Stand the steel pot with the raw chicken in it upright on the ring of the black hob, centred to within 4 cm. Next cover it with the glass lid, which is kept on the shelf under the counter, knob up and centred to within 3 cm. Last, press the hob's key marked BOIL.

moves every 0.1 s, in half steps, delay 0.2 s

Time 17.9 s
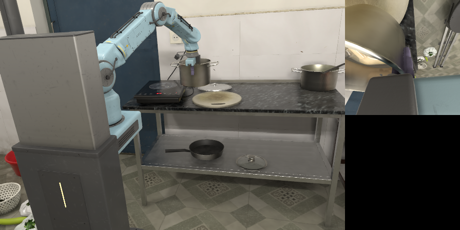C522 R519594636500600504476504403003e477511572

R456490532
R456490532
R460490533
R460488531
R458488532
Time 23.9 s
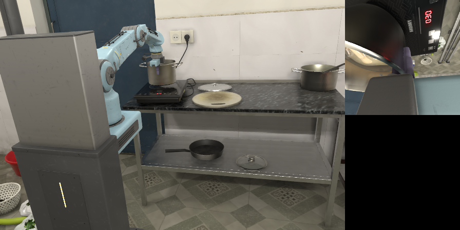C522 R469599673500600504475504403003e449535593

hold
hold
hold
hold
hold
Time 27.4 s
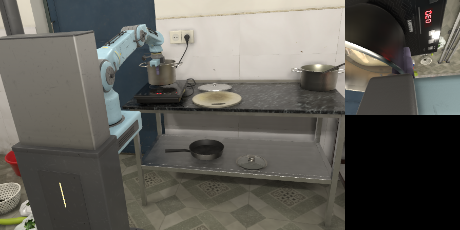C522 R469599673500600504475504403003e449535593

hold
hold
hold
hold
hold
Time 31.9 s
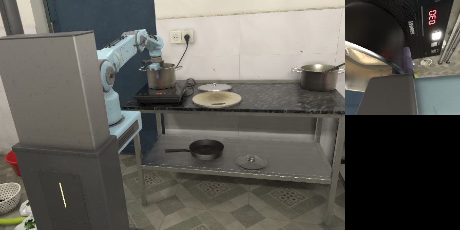C522 R468605674501600504476504403003e448539594

hold
R501490498
hold
hold
hold
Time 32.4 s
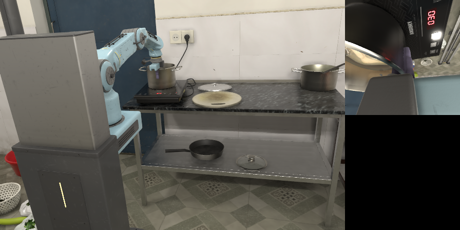C522 R468605674501600504476504403003e448537594

hold
hold
R500498506500500500523
hold
hold
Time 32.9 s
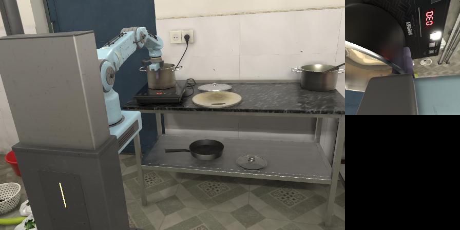C522 R468605673500600503476503403003e448536593

R502504501
hold
hold
hold
hold
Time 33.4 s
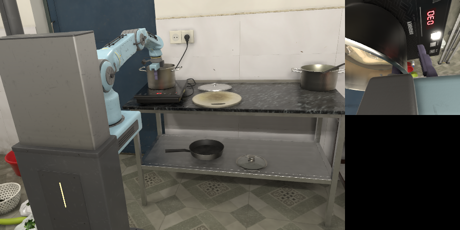C522 R468605673500600503476503403029e448539594

R502498507500500500540
R501492511497500501540
R501484509497502501540
R501472504500502500533
R500460500503500499500
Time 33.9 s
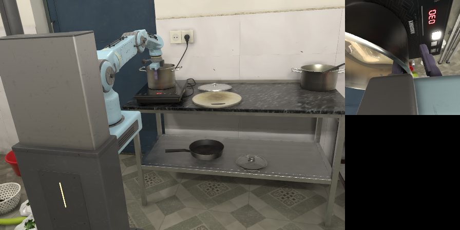C522 R468604675500600503476503403039e449543595

R500454500505500497500
R499444502509500497500
R501434503511500497500
R504434495512496496500
R509444484511490493500
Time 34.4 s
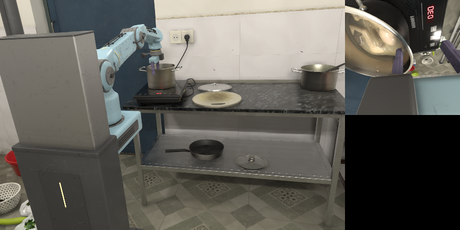C522 R468595675501600505475506403072e448535593

R515464473509482490500
R520486465506476487500
R521498461505472485500
R519500462505472485500
R519500462502474486500
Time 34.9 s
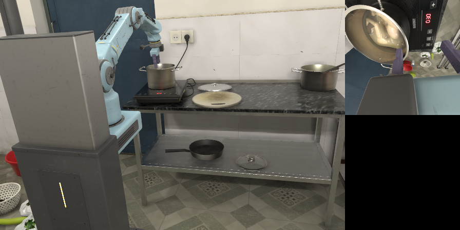C522 R472581670508598517488517402072e447512585

R519500462502474486500
R518498459504472487500
R517498461504472487500
R517498461504474487500
R517500461504474487500
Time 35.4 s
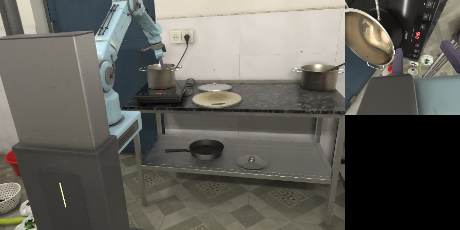C522 R476581661515596523514521403072e448498576

R518500458505474485500
R519502456503474484500
R518502458502474486500
R518500459504472487500
R516498459504472487500
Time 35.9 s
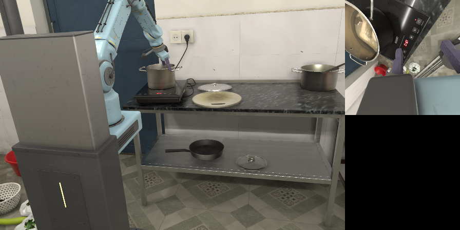C522 R481581648521592533544521413072e450488567

R514500456504474487500
R516500457504474487500
R519500460504474487500
R519502460504474487500
R516502459504472487500
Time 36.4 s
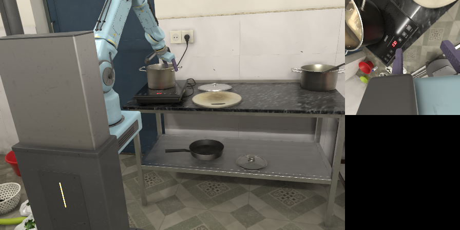C522 R486581637523588542567517428072e453481559

R516502459504472487500
R518500459505474485500
R519500460506474487500
R519500460506474487500
R519500462504476489500
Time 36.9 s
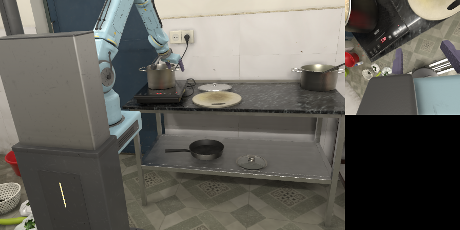C522 R491582626522583552585509448072e457477551

R510498470504478489500
R509500473503482491500
R510502476503486492500e503496492
R506502483501490496500
R503500491501494496500
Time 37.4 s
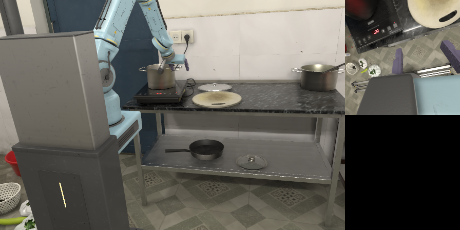C522 R494581616519578560595501469072e462475545

hold
R501500498500498500500
hold
hold
hold
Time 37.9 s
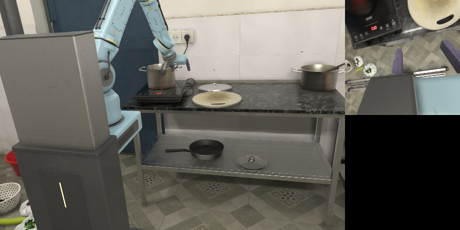C522 R495582614517577561597499474072e462475544

B500495500
B501486500
B501475500
B500465500
B500456500
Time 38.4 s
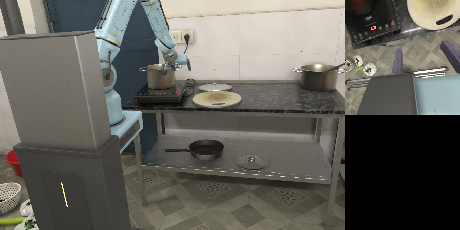C522 R496581613517577561597499474072e465475543

B501450500
B501445499
B501440499
B501437500
B501435500
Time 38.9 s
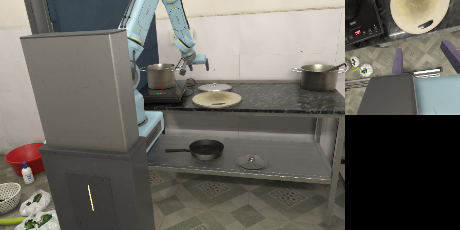C522 R522582608517577561597499474072e489475537

B501436500
B501437500
B501442500
B501447499
B501453499
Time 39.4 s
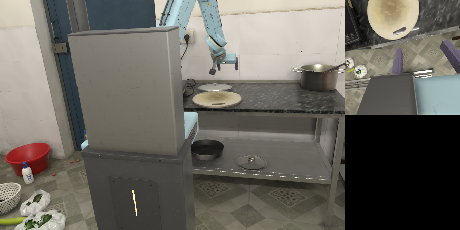C522 R556582599517577561597499474072e523475529

B501460500
B501470500
B500479500
B500490500
hold
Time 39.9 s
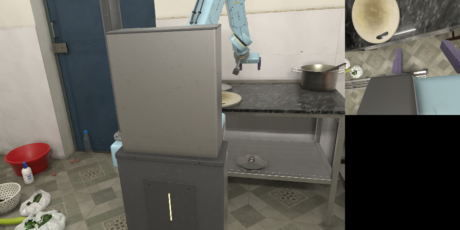C522 R578582594517577561597499474072e547475524

hold
hold
hold
hold
hold
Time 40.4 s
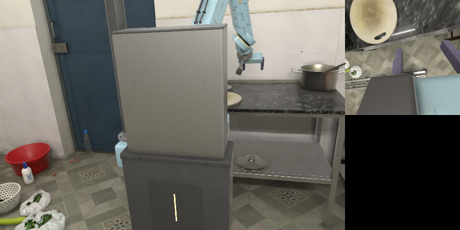C522 R582582593517577561597499474072e549475523

hold
R500504500
R500510500e500510500
R500518500e501518498
R500522500e499524497
R500528500e499528497
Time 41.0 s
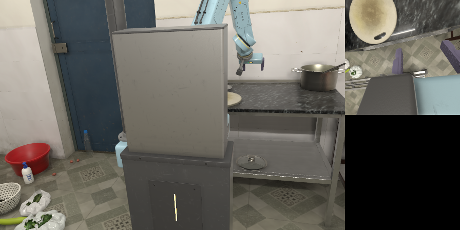C522 R582583593517577561597499474072e549476523

R500534500e501536498
R500540500e500540500
R500546500e501544504
R500552500e501548509
R500548500e500544506
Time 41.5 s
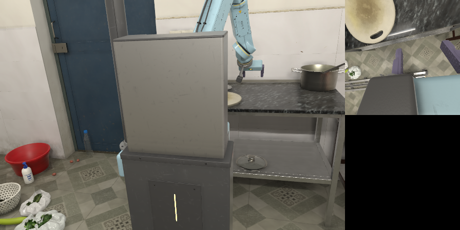C522 R582591593517577561596499474072e549484523

R500544500e499542504
R500540500e500540500
R500540500e500540500
R500542500e500542500
R500540500e500540500
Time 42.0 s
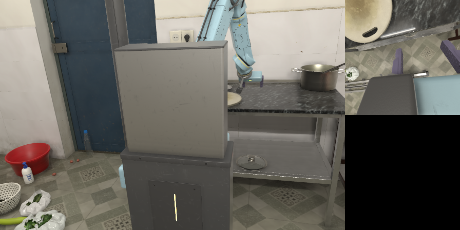C522 R582604593517577561597499474072e549496525

R500540500e501540498
R500542500e500542500
R500540500e499540497
R500540500e500540500
R500540500e500540500
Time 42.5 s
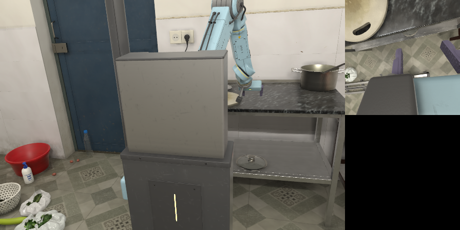C522 R582616593517577561597499474072e549508525

R500540500e500540500
R498538499e500538500
R500540500e500540500
R500540500e500540500
R500540500e500540500
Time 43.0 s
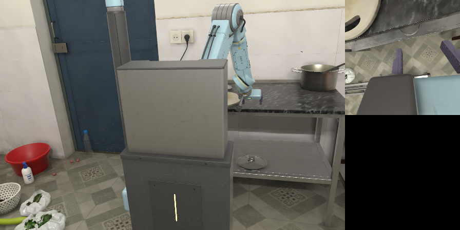C522 R582626593517577561597499474072e549519525

R500538500e500538500
R500538500e500540500
R500538500e499538497
R500542500e500542500
R500542500e500542500
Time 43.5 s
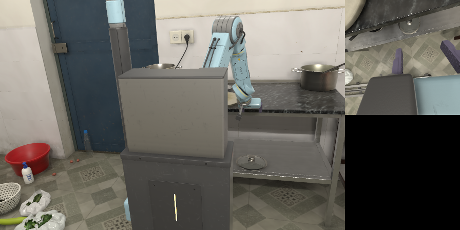C522 R582637593517577561597499474072e549529525

R500542500e499542502
R500542500e500542500
R500540500e500540500
R500538500e501540498
R500540500e501540498
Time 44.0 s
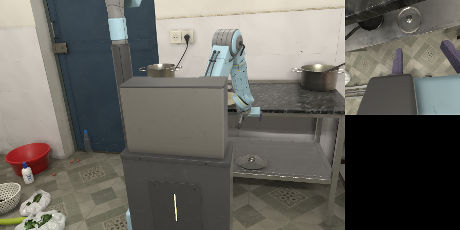C522 R582648593517577561597499474072e549541525

R500540500e500540500
R500540500e500540500
R500538500e500538500
R500538500e500538500
R500538500e500538500
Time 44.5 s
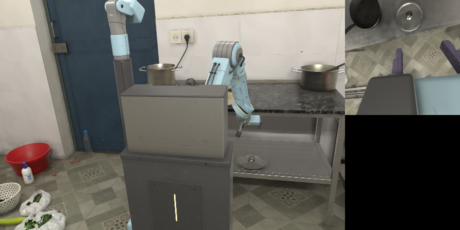C522 R582660593517577561597499474072e549552524

R500538500e500538500
R500540500e500540500
R500542500e500540500
R500540500e500540500
R500536500e499536497
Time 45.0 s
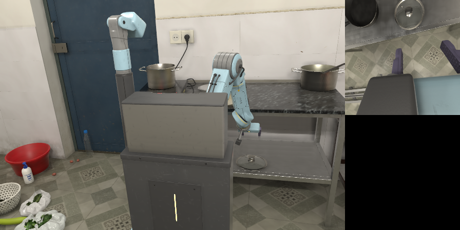C522 R582670593517577561597499474072e549562524

R500534500e500536494
R500526500e499532489
R500518500e498524493
R500514500e499514497
hold
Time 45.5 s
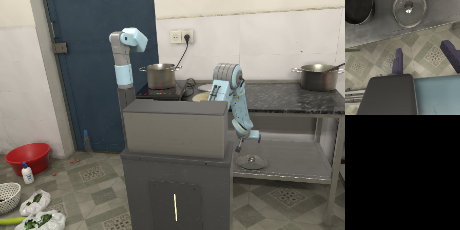C522 R582680593517577561597499474072e549573523

hold
hold
hold
R500502500
R500510500e500510500
R500522500e500522500
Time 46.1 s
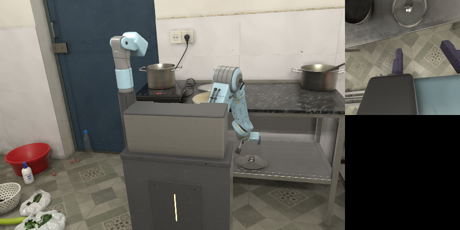C522 R582681593517577561597499474072e549575523

R500534500e500534500
R500544500e501542504
R500554500e501548511
R500550500e500546506
R500542500e500542500
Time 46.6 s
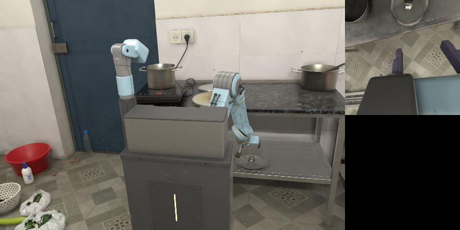C522 R582687593517577561597499474072e549581524

R500538500e499540497
R500542500e499542502
R500542500e499542502
R500540500e501540498
R500540500e501542498
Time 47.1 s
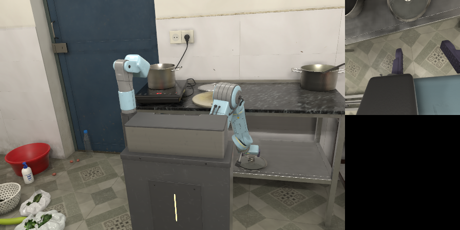C522 R582701593517577561596499474072e549593525

R500542500e500542500
R500542500e500542500
R500538500e501540498
R500530500e499534491
R500516500e499522489
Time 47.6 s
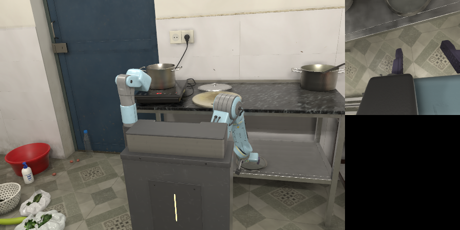C522 R582712593517577561597499474072e549605524

hold
hold
hold
hold
hold
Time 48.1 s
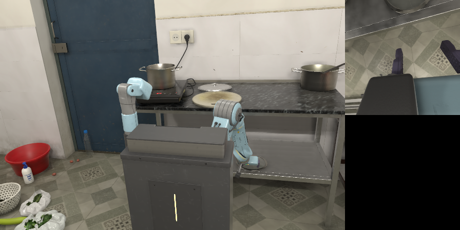C522 R582716593517577561596499474072e549610523

R501502504
R501502509
R503504516
R507506523
R510508528497500501500
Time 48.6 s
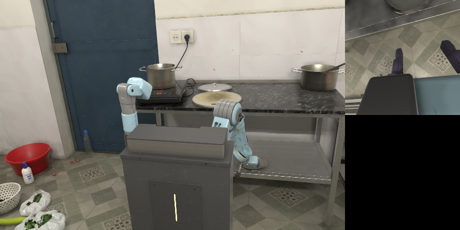C522 R582717594517577561597499474072e549610523

R512510533
R517514539
R517516544
R516514547497500501500
R515512549
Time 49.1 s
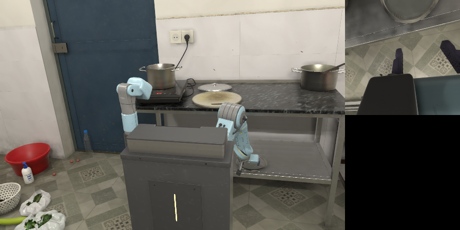C522 R586720604517578560597499474072e554615527

R515512549
R513514551
R517514550498500499500
R517512550497500501500
R513512549
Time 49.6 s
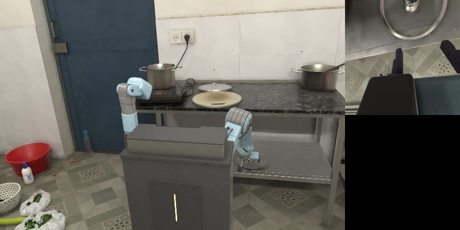C522 R589723616516579559597500474072e562624532

R512512548
R512512548498498499500
R517514545
R516514541497500501500
R511510537
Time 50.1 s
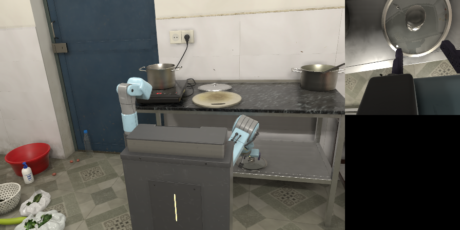C522 R593726629515580558597500475072e571635537

R509508530
R506506525
R506504521
R504502514500500500500
R502502507
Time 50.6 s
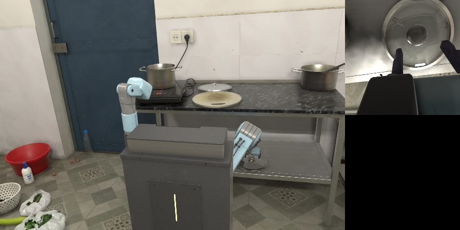C522 R597729639515581557597500475072e575645541

hold
R500500500
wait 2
R501502504
R504506508
R506512513
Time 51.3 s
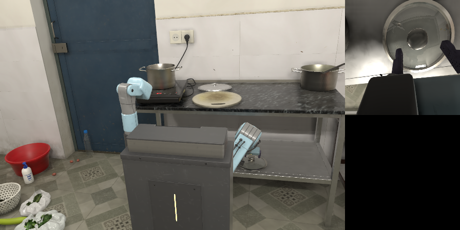C522 R597729641515581557597500475072e575647542

R507514517
R507516517
R510516516
R511518516
R512518515500498500500
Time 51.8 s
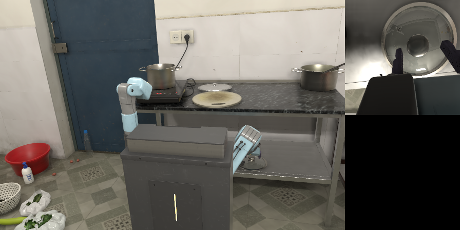C522 R598732644515581557597500475072e576652545

R510514509
R508510507
hold
hold
hold
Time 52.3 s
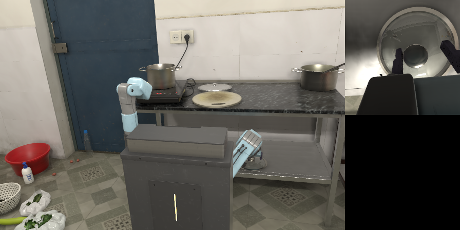C522 R601737647514581557597500476072e578659547

hold
R502500501500500500460
R502500501500500500460
R500500500500500500460
R498500499500500500460
R500500500500500500460
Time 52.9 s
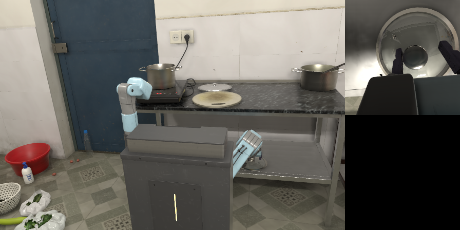C522 R602737648514581557597500476063e578659547

R500500500500500500490
R500500500500500500490
R500500500500500500490
hold
hold
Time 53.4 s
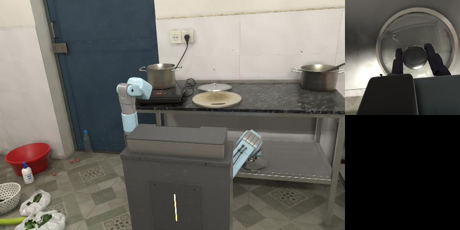C522 R601737648514581557597500476042e578659547

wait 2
R500496500e506502496
R500490500
R503480499
R501474496
R497470491
R493470483
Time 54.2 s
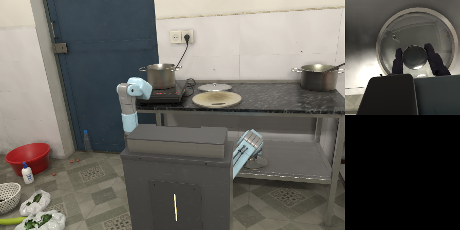C522 R602734647514581557597500476042e578659546

R492476474
R489484463
R486486453
R487486451
R485486449
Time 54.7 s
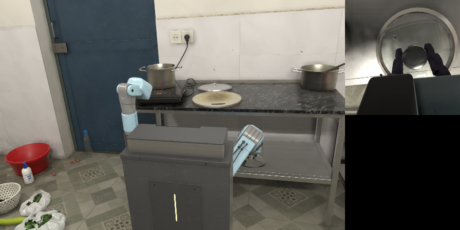C522 R599728640514581557597500475042e578650541

R485486449
R483484448
R482486448
R480486447
R480486447
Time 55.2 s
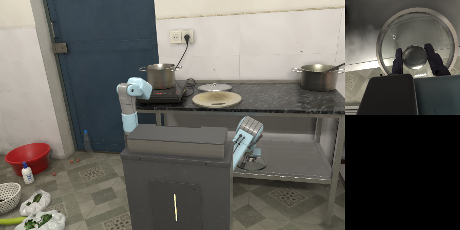C522 R595725628514581557597500476042e575636534

R482486446
R485486444
R484484446
R483484448
R483484450
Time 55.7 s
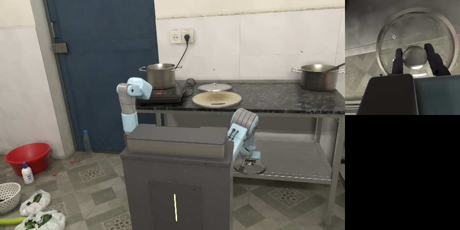C522 R590722613514581557597500476042e567624527

R485484451
R485486451
R485488451
R483486450
R483484448
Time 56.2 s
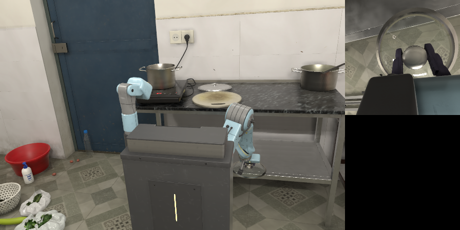C522 R585718598514581557597500476042e560614520

R484486453e472474476
R485488457e475478481
R487490462e482482479
R492490468
R492490474
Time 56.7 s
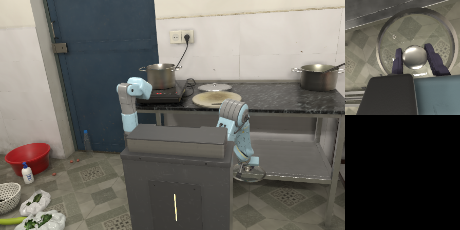C522 R581714586514581557597500476042e553607514

R492490479
R495494484
R497494489
hold
hold
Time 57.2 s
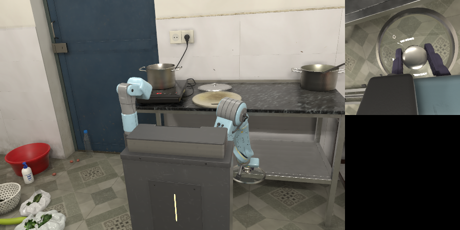C522 R579712579514581557597500476042e550604509

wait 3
R498496499
R498490499e498490499
R500482500e500482500
R500474500e499474502
R501470498e497470501
